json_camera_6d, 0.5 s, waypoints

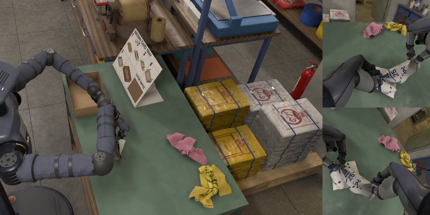R -214 145 1628, -26 84 47, 89 2 46, 0, tips 17 34 125, 23 50 126, 7 48 126, -10 43 56, -22 42 51. L -261 107 1741, -7 100 -1, -95 -6 -32, 0, tips 16 -33 125, 24 -49 125, 5 -48 126, -10 -43 56, -22 -42 51. Base. Camera 2270, 11 -69 -72
{"right": {"position": [-0.214, 0.145, 1.628], "rotation": [-0.382, -0.541, 0.750, 0.886, 0.018, 0.464], "gripper": 0.000, "thumb": [0.017, 0.034, 0.125], "index": [0.023, 0.050, 0.126], "middle": [0.007, 0.048, 0.126], "ring": [-0.010, 0.043, 0.056], "little": [-0.022, 0.042, 0.051]}, "left": {"position": [-0.261, 0.107, 1.741], "rotation": [0.317, 0.015, -0.948, -0.946, -0.065, -0.318], "gripper": 0.000, "thumb": [0.016, -0.033, 0.125], "index": [0.024, -0.049, 0.125], "middle": [0.005, -0.048, 0.126], "ring": [-0.010, -0.043, 0.056], "little": [-0.022, -0.042, 0.051]}, "base": [0.000, 0.000, 0.000]}

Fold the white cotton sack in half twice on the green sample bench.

{"right": {"position": [-0.218, 0.159, 1.641], "rotation": [-0.383, -0.541, 0.749, 0.885, 0.018, 0.466], "gripper": 0.000, "thumb": [0.017, 0.061, 0.114], "index": [0.021, 0.038, 0.120], "middle": [0.005, 0.036, 0.119], "ring": [-0.010, 0.043, 0.055], "little": [-0.021, 0.041, 0.051]}, "left": {"position": [-0.266, 0.122, 1.755], "rotation": [0.321, 0.018, -0.947, -0.944, -0.070, -0.321], "gripper": 0.000, "thumb": [0.018, -0.058, 0.115], "index": [0.020, -0.038, 0.120], "middle": [0.005, -0.036, 0.119], "ring": [-0.010, -0.043, 0.056], "little": [-0.021, -0.041, 0.051]}, "base": [0.000, 0.000, 0.000]}
